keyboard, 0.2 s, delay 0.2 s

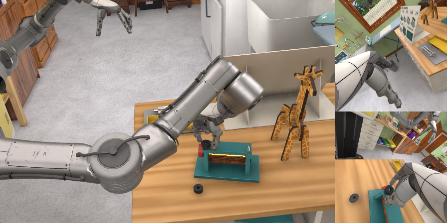R 57 644 801, -3 100 1, -66 -2 75, 22, tips 14 24 134, 16 77 136, 7 47 80, -11 44 71. L -256 493 1344, 0 100 0, -98 0 -17, 104, tips 9 10 133, 25 -112 135, 6 -113 135, -11 -113 131. Camera 758, -5 55 83, 100 8 0

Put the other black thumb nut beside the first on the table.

R> e13
